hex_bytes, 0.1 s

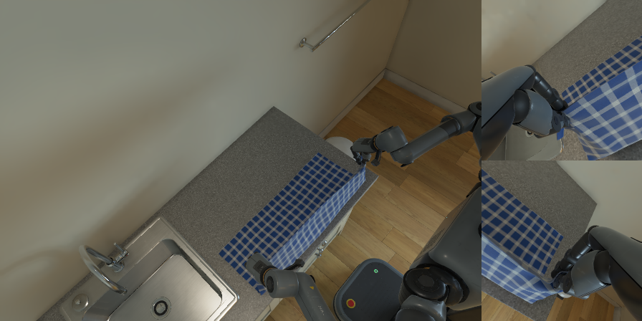R 349 1175 659, 17 98 -11, -70 20 69, 0, tips 14 40 123, 24 49 125, 6 51 126, -13 48 121. L -53 1178 260, 1 100 1, 71 0 -70, 0, tips 15 -42 123, 24 -50 125, 6 -50 125, -13 -47 121. Camera 2276, -9 86 50, 99 11 0

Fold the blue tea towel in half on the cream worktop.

80E8C18947D98037FFFFF8008008008008008008008008008008008007EF74B8AA7C57F2803FFF800800800800800800800800800800800800
